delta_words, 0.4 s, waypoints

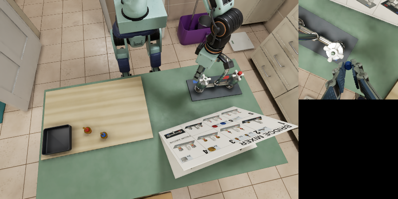R 229 607 383, 0 100 0, -60 0 -80, 17. Base. Camera 1639, 1 92 40, 100 -1 0

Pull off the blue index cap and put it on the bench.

R left 58 down 82 near 4 close 8 B500500500
